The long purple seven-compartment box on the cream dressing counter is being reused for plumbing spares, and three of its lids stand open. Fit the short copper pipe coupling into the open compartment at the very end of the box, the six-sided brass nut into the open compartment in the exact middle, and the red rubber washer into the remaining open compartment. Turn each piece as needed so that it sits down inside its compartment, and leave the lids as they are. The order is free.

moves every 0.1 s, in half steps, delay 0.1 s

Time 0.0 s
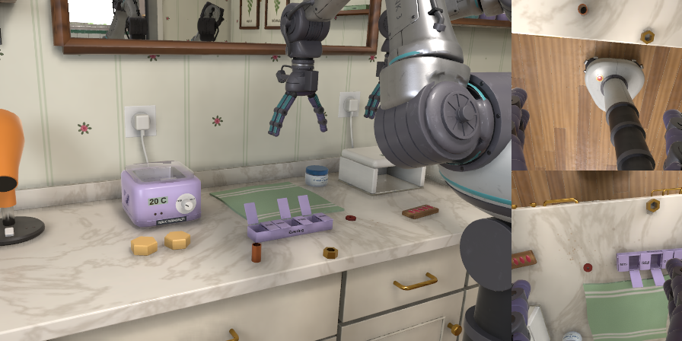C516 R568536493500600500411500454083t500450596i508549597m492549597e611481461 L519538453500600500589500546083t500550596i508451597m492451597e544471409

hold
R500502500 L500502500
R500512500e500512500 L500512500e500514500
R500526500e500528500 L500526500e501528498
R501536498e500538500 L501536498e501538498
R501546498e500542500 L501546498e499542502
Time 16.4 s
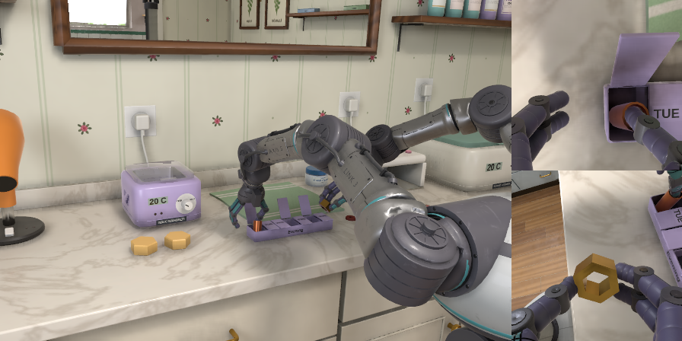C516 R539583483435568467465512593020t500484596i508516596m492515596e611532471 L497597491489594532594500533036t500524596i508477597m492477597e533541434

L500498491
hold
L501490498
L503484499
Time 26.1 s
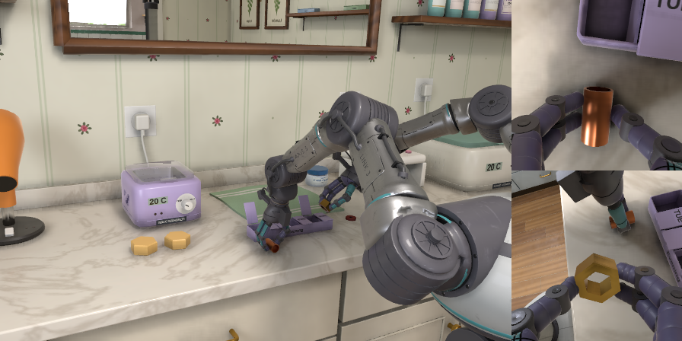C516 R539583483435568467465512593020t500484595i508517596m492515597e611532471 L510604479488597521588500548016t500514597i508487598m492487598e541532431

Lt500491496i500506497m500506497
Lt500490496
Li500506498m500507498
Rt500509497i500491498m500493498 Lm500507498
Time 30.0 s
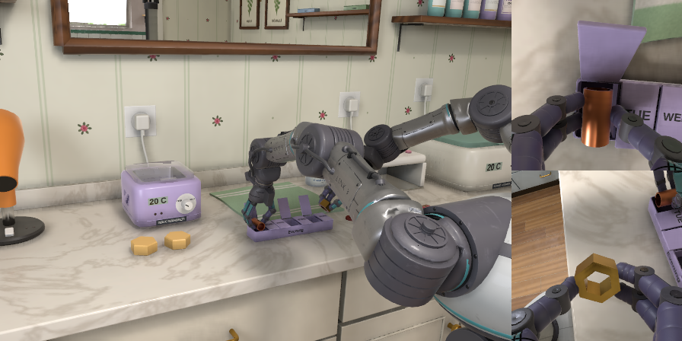C516 R539582483435568467465512593020t500484595i508517597m492515597e612532471 L503598494489596525590498544014t500513596i508487597m492488597e530545434

L500502500504502500500
L500500500508504502500
hold
hold
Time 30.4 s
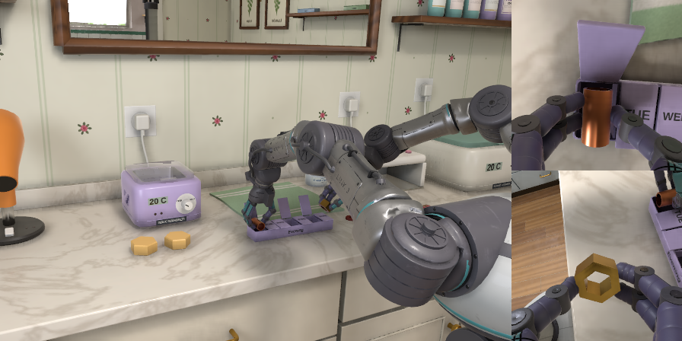C516 R539583483435568467465512593020t500484595i508517597m492515597e612532471 L503598494489595528590498543014t500513596i508487597m492488597e530542433

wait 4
Lt500496499i500504499m500503499
Lt500499500i500501500m500501500
Lt500501500i500499500m500499500
Lt500501500
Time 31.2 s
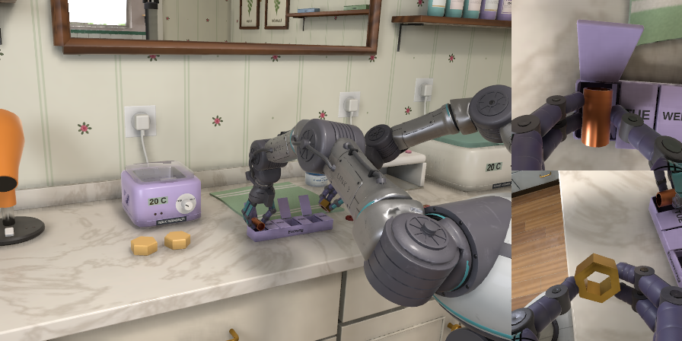C516 R539583483435568467465512593020t500484595i508517597m492515597e612532471 L503598494489595529590498543015t500513596i508487597m492488597e530542433

Lt500502500i500499500m500498500
Lt500502500i500499500m500498500
Lt500506500i500495500m500493501
Lt500509500i500494499m500491500
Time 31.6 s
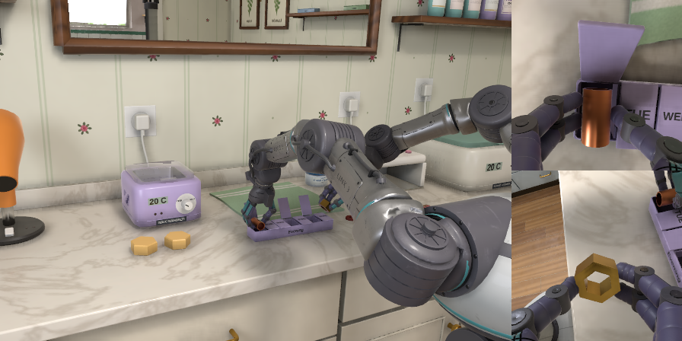C516 R539583483435568467465512593020t500484595i508517597m492515597e612532471 L503598494489595529590498543017t500514596i508485597m492487596e530542433

L500500500t500510500m500490500
Lt500506500i500497500m500495500
Rt500508498i500490497 Lt500501500m500499500
Lm500502500
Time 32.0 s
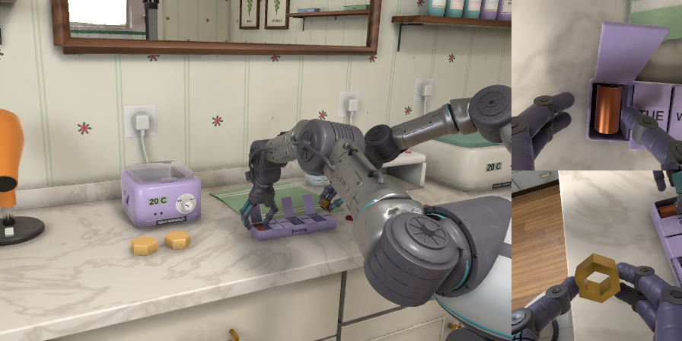C516 R539583483435568467465512593020t500484595i508517597m492515597e612532471 L503598494489595529590498543033t500523596i508480597m492478597e530542433

L500498500t500498500
L500494500
L501488498
L502482496
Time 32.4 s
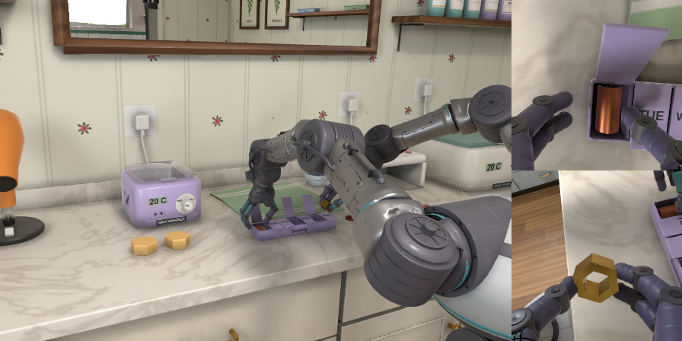C516 R539583483435568467465512593020t500483596i508516597m492514596e612532471 L503597494489595529590498543031t500521596i508479597m492480597e530542433

Rt500510497i500492498 L502486496
L502494496
hold
hold
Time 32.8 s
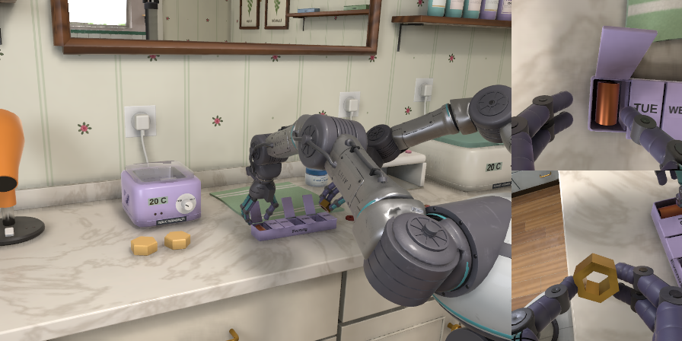C516 R539583483435568467465512593020t500484596i508516597m492515596e612532471 L503595494489595529590498543031t500521596i508479597m492480597e530540433

hold
L513466480511498488500
L531434457523496473500
L557432442529494465500
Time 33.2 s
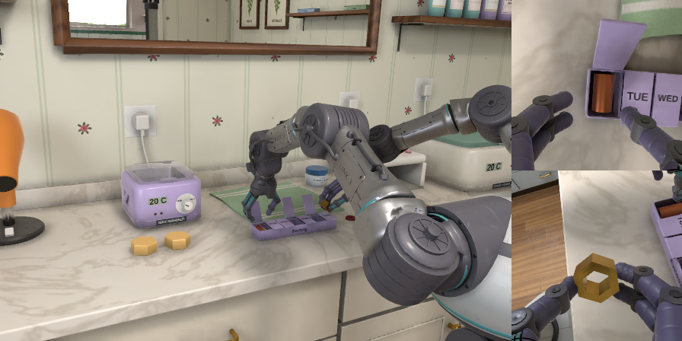C516 R539583483435568467465512593020t500484596i508516597m492515596e612532471 L505590491495594534590489543031t500521596i508479597m492480597e530536430

L576446436531494462500
L584452433530494459500
L583456435528494458500
L575472451526496462500
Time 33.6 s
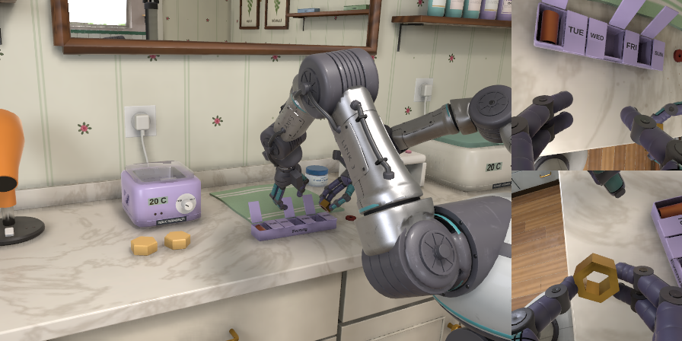C516 R539583483435568467465512593020t500484596i508516597m492515596e611532471 L524577476521579557577451540031t500521596i508479597m492480597e525513405

L562490471523498465500
L542506497516498472500
L522516514512498481500
L509514514
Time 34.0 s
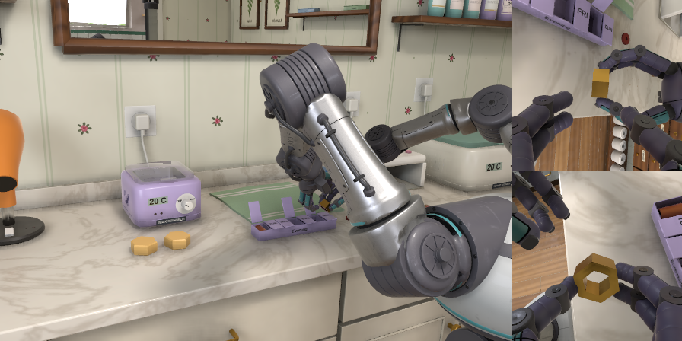C516 R539583483435568467465512593020t500484596i508516597m492515596e612532471 L534576474534566567565432533031t500521596i508479597m492480597e515516399

L503506504502500496500
hold
hold
L505510516496500503500
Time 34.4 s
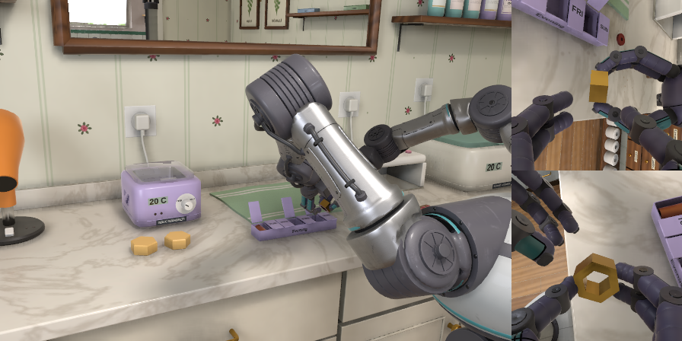C516 R539583483435568467465512593020t500484596i508516597m492515596e612532471 L534577475536563569563430532031t500521596i508479597m492480597e511519400

L511518531495502504500
L510518528
L507514517
L503508506
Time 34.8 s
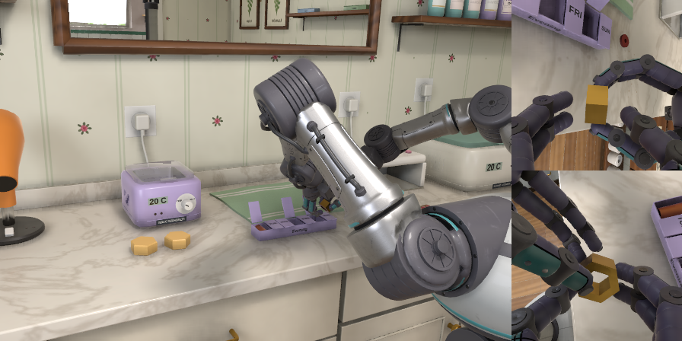C516 R539583483435568467465512593020t500484596i508516597m492515596e612532471 L536581480535566567565431533031t500521596i508479597m492480597e513521406

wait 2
L501498498t500499500i500502500m500501500
Lt500496500i500506499m500505500
L501498498i500506500
Lt500496500i500505500m500505500
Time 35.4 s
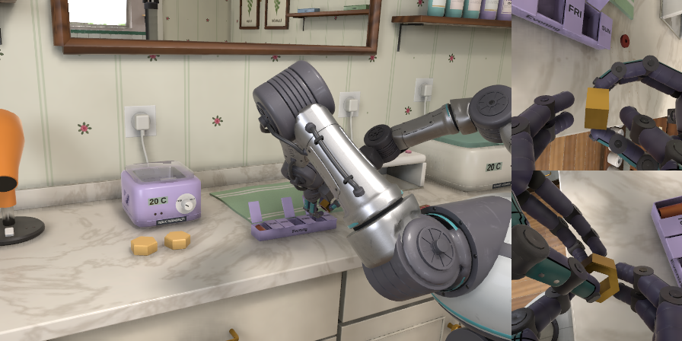C516 R539583483435568467465512593020t500484596i508516597m492515596e612532471 L536581480535565567565431533028t500520596i508481597m492481597e513521407

Lt500496500i500505500m500505500
Lt500496500i500505500m500505500
Lt500496500i500505500m500505500
Lt500496500i500505500m500505500
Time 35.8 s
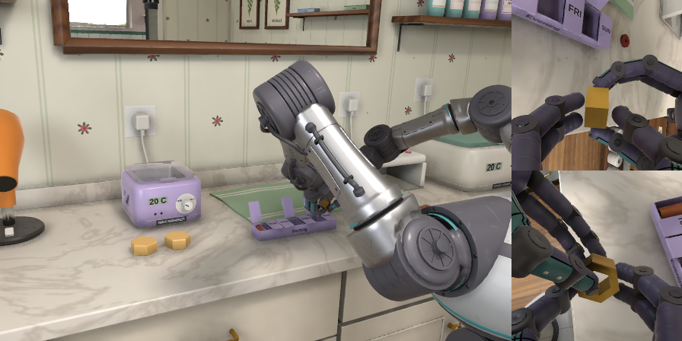C516 R539583483435568467465512593020t500484596i508516597m492515596e612532471 L536581480535565567565431533015t500514596i508488597m492488597e513521407

Lt500496500i500506500m500505500
Li500500499m500500499
Lt500495498i500505498m500504498
Rm500495499 Lt500490496i500509496m500508497
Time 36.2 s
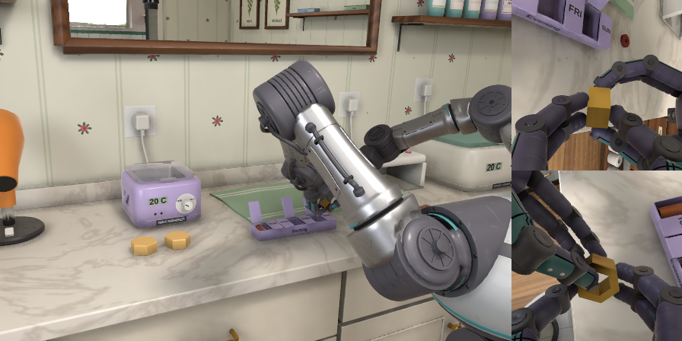C516 R539582483435568467465512593020t500484596i508516597m492515596e612532471 L536581480535565567565431533012t500512596i508489597m492489597e513521407

Rt500507498i500493498m500496499 Lt500487494i500512495m500512496
Rt500502499i500498499m500499499 Li500512495
R501498498t500499500i500501500m500500499 Li500512495
Rm500501500
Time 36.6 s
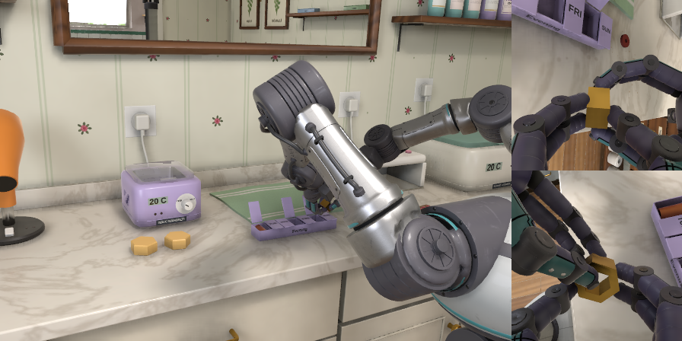C516 R539582483435568467465512593022t500483596i508517597m492515596e612532471 L536581480535565567565431533009t500511596i508490597m492490597e513521407

R502498501t500499500i500501500
R504496502t500499500i500501500m500501500
R505494503t500497500i500503500m500503500
R512488504t500494500i500506500m500507500
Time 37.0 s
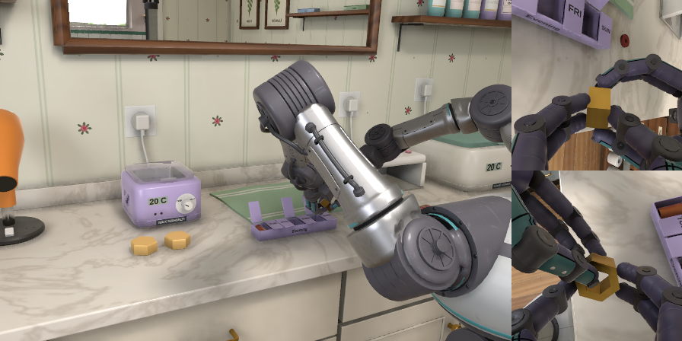C516 R540582483435568467465512593024t500482596i508518597m492517597e612532471 L536581480535565567565431533009t500511596i508491597m492491597e513521407

R520480510t500491500i500509500m500510500
R528470515t500489500i500511500m500511500
R534466517t500488500i500512500m500512500
R524476510t500491500m500510500
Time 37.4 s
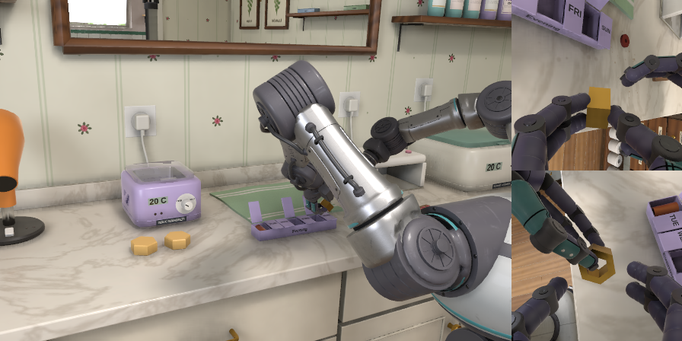C516 R544578485435568467465511593041t500473596i508526597m492526597e615530470 L536581480535565567565431533009t500511596i508491597m492491597e513521407

hold
hold
hold
Rt500499500
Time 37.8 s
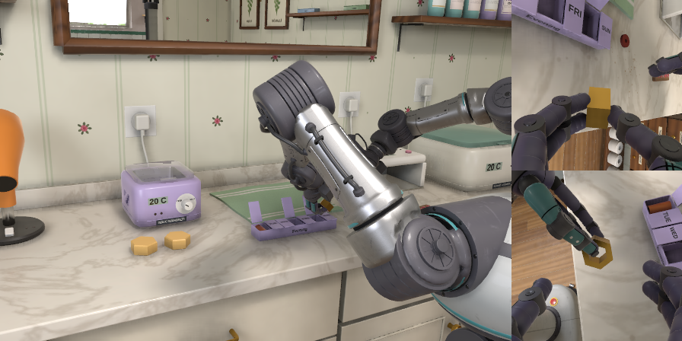C516 R547575486435568467465512593059t500465596i508535597m492535597e618528470 L536581480535565567565431533009t500511596i508491597m492491597e513521407

Rt500497500i500503500m500502500
Rt500493501i500507501m500507501
Rt500489500i500511500m500511500
Rt500490500i500511500m500511500
Rt500492499
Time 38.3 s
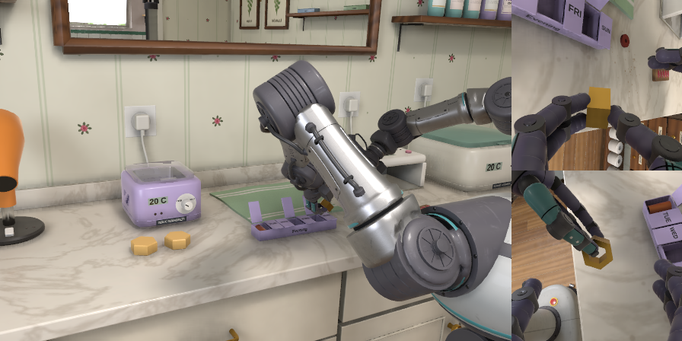C516 R547575486435568467465512593080t500454597i508546597m492546597e618528470 L536581480535565567565431533009t500511596i508491597m492491597e513521407

hold
Rm500501500
hold
R502502505501504498500t500502500i500498500m500498500 L498496499501500503500
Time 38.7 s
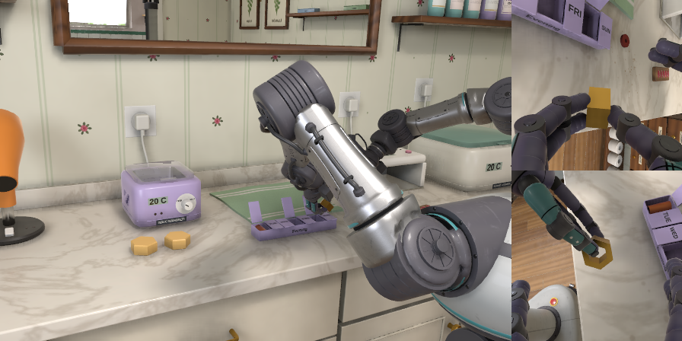C516 R547575486435568467465512593083t500450596i508549597m492549597e618528470 L536581480535565567565431533009t500511596i508491597m492491597e513521407

R511512535502522483500t500506500i500495500m500495500 L490484497505498516500
R523522568505542469500t500509499i500492499m500492499 L482474500508498533500
R529528583508552466500t500510495i500491495m500490495 L480488521510498546500
R529528587510558467500t500510492i500490492m500490492 L482508543512498551500
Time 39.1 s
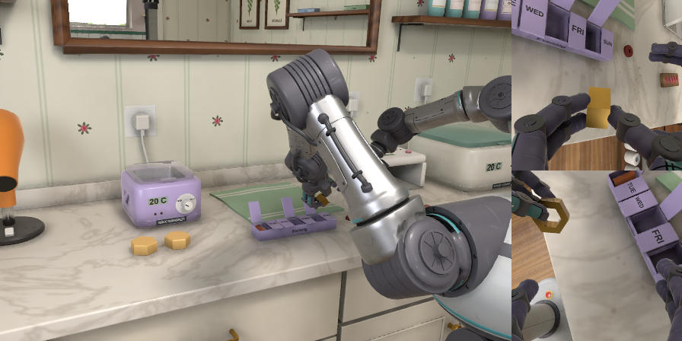C516 R551579499442581486493512599069t500459595i508540596m492540596e613528468 L533578482519568571578445531009t500511596i508491597m492491597e520517407

R528528589513562471500t500509491i500490490m500490490 L483518554511498553500
R528526589516564477500t500509492i500490491m500491492 L485522555510496555500
R527526586518564482500t500509495i500491494m500491495 L483526554508496554500
R525534578520562488500t500500501i500501500m500500501 L483530554508496549500
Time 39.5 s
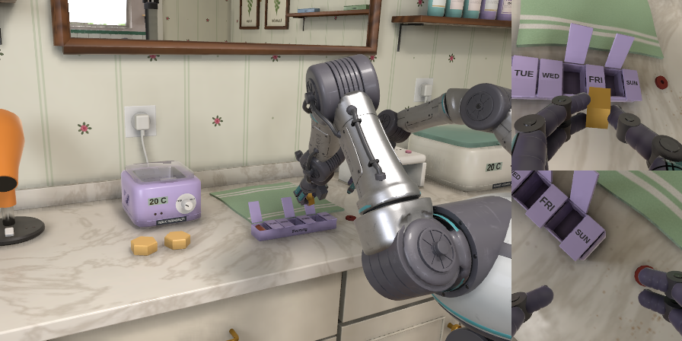C516 R557586519460589519541499591045t500471585i508527586m492527586e604531467 L529583494490564576593479530009t500511596i508491597m492491597e533519419

R515550557520552492500t500508498i500494498m500493498 L486536545506498537500
R507562535515538497500t500504499i500497499m500497499 L489536530503498524500
R499556515510524498500 L490532520502498517500
R495540504507512499500 L494524512501500512500
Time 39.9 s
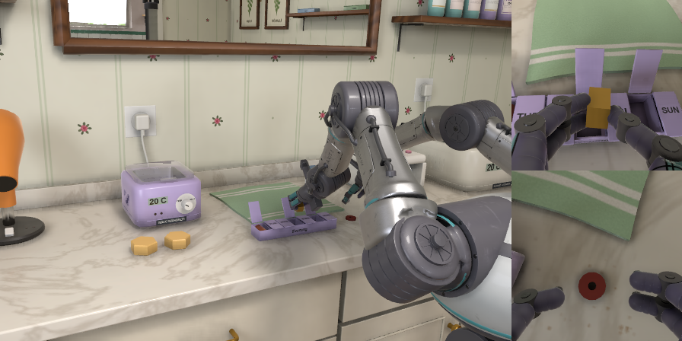C516 R560597528472587540566487574036t500476584i508523585m492523585e597539467 L525591502476558578595498531009t500511596i508491597m492491597e541528428

R497520501504506500500 L497512505502500505500
hold
R501500498
hold
R498502499 L498500499
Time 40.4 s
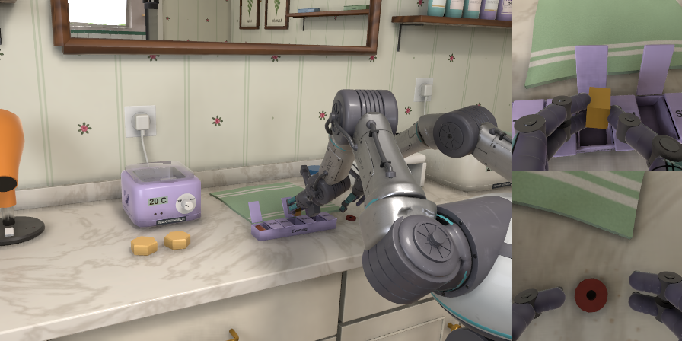C516 R559600529473587542568486572036t500476584i508523585m492523585e596540466 L525592503475557578595500531009t500511596i508491597m492491597e541529429

R497514496500498500500 L498508499500498496500t500487494i500511496m500511495
R494526495 L498516499501498494500
R494530495498498499500 L500516500503498495500
R497526496 L501514498
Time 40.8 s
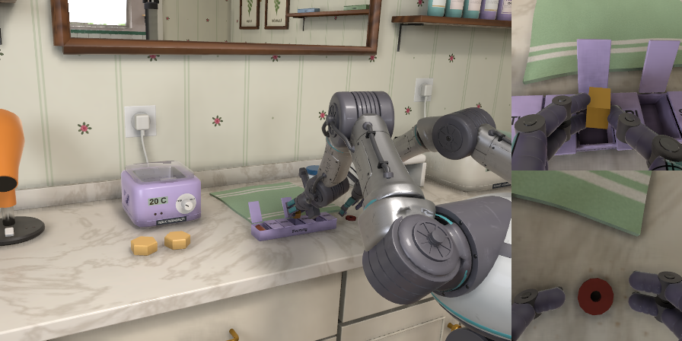C516 R558604528473587542567486573036t500476584i508523585m492523585e595543467 L525595502475557578595497532009t500511596i508491597m492491597e538531430

R501514498 L501508498
R500506500
hold
R500502500500500500500
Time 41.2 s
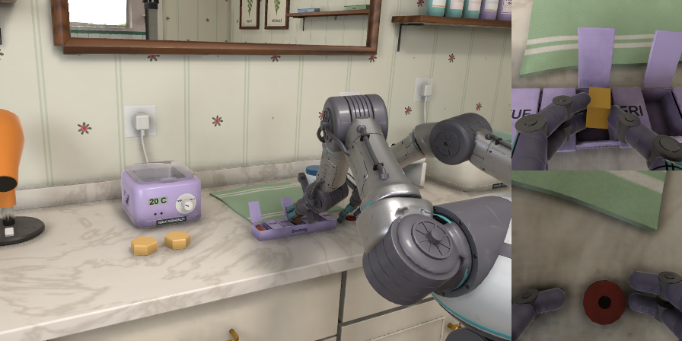C516 R558607528472587541567487573036t500476583i508523585m492523585e595544467 L525596502476557578595496532009t500511596i508491597m492491597e538532430

Rt500501501i500498500m500498500 Lt500490496i500508497m500508497
Rt500504501i500495500m500494500 Lt500496499i500503499m500503499
Rt500507501i500492500m500491500 L499498502t500501500i500499500m500499500
R502502501t500509500i500495500m500495499 L499496502
Rt500507500i500495500m500495499 L500496500t500501500i500499500m500499500
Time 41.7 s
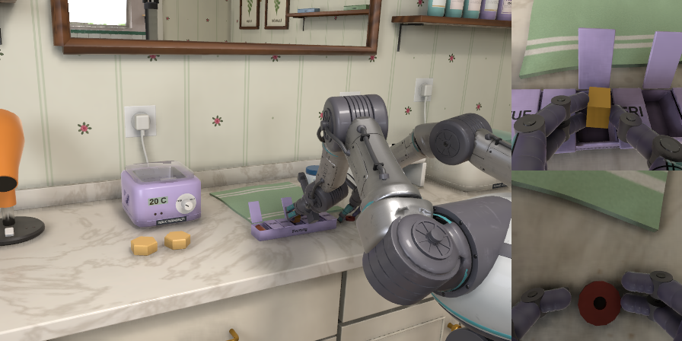C516 R558607528472587541567487573023t500482584i508517585m492517585e595544467 L525596503476557578595496532013t500513596i508489597m492489597e538532430

Rt500500501i500495500m500496500 L501492498
Rt500495500i500499500m500498499 L501486498t500503500i500497500m500497500
Rt500498499i500499499m500496498 L502478496t500505500i500493500m500494500
R501500498t500502498i500498498m500495498 L502472492t500504500
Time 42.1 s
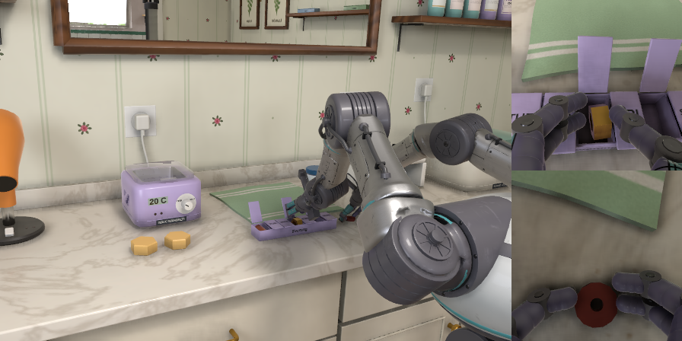C516 R558607528473587541567487573022t500482583i508514584m492515584e595544467 L525593502476557578595497532018t500516596i508486597m492487597e539529429

R505500491m500496499 L505470487i500496500
R511498483t500506499i500495499m500494499 L507472486
R516498477 L505482491
R520498474m500493498
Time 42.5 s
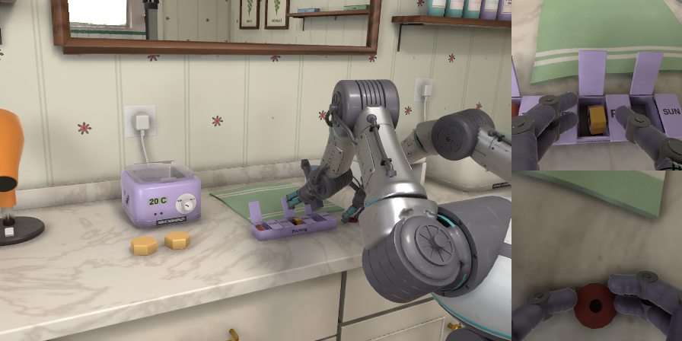C516 R560607525473587541567486573017t500484583i508510583m492515585e596540466 L526588500476557578595496532024t500518596i508482597m492483597e540525426

R519498476t500506498i500497500m500492498
R515498479m500491497
R509500487i500498500 Li500500499
Rm500491497
